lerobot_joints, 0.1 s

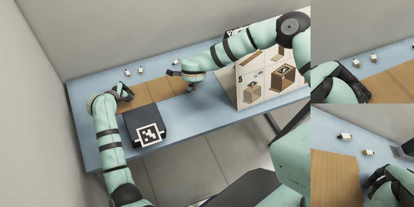R joints 111 36 -120 88 -114 79 -69, 554 -144 4, -8 15 -98, 49 -85 -17, 25, tips 13 14 90, 13 66 92, 5 36 63. L joints 55 18 -12 65 75 -76 35, 647 68 13, -16 -55 -82, -97 25 1, 0, tips 18 -37 67, 14 -40 105, 5 -37 63. Torso joints 217. Base. Camera 150 275 872, 42 -26 -87, -56 -83 -2
{"right_j1.pos": 111.4, "right_j2.pos": 36.3, "right_j3.pos": -120.1, "right_j4.pos": 87.6, "right_j5.pos": -114.0, "right_j6.pos": 78.7, "right_j7.pos": -68.8, "right_grip.pos": 31, "right_thumb_x.pos": 13.2, "right_thumb_y.pos": 13.8, "right_thumb_z.pos": 90.1, "right_index_x.pos": 13.1, "right_index_y.pos": 65.6, "right_index_z.pos": 91.9, "right_middle_x.pos": 4.9, "right_middle_y.pos": 36.5, "right_middle_z.pos": 62.8, "left_j1.pos": 54.6, "left_j2.pos": 18.0, "left_j3.pos": -12.0, "left_j4.pos": 65.1, "left_j5.pos": 75.5, "left_j6.pos": -76.1, "left_j7.pos": 35.4, "left_grip.pos": 0, "left_thumb_x.pos": 17.7, "left_thumb_y.pos": -37.3, "left_thumb_z.pos": 67.3, "left_index_x.pos": 14.4, "left_index_y.pos": -40.2, "left_index_z.pos": 104.6, "left_middle_x.pos": 4.9, "left_middle_y.pos": -36.6, "left_middle_z.pos": 62.5, "t1.pos": 217.5, "forward.pos": 0.0, "left.pos": 0.0, "turn_left.pos": 0.0}

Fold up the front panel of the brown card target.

{"right_j1.pos": 111.2, "right_j2.pos": 36.1, "right_j3.pos": -120.1, "right_j4.pos": 87.1, "right_j5.pos": -114.0, "right_j6.pos": 78.7, "right_j7.pos": -69.0, "right_grip.pos": 31, "right_thumb_x.pos": 13.2, "right_thumb_y.pos": 13.6, "right_thumb_z.pos": 90.1, "right_index_x.pos": 13.6, "right_index_y.pos": 65.9, "right_index_z.pos": 91.4, "right_middle_x.pos": 4.9, "right_middle_y.pos": 36.5, "right_middle_z.pos": 63.0, "left_j1.pos": 54.6, "left_j2.pos": 17.9, "left_j3.pos": -12.0, "left_j4.pos": 64.3, "left_j5.pos": 75.2, "left_j6.pos": -75.8, "left_j7.pos": 34.9, "left_grip.pos": 0, "left_thumb_x.pos": 17.6, "left_thumb_y.pos": -37.4, "left_thumb_z.pos": 67.4, "left_index_x.pos": 12.4, "left_index_y.pos": -50.2, "left_index_z.pos": 106.6, "left_middle_x.pos": 4.8, "left_middle_y.pos": -36.6, "left_middle_z.pos": 62.4, "t1.pos": 217.1, "forward.pos": 0.0, "left.pos": 0.1, "turn_left.pos": 0.0}
